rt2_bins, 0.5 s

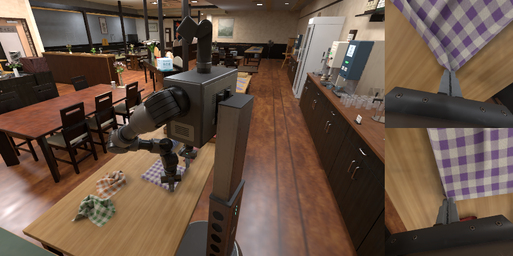R 220 -121 28, -1 8 -100, 98 19 0, 2. L 176 110 26, 0 0 -100, -75 -66 0, 2. Base. Camera -363 745 841, 48 -76 -45, -84 -54 0

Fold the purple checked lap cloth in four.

0 128 128 128 128 128 128 255 126 129 127 128 128 128 218 128 128 128
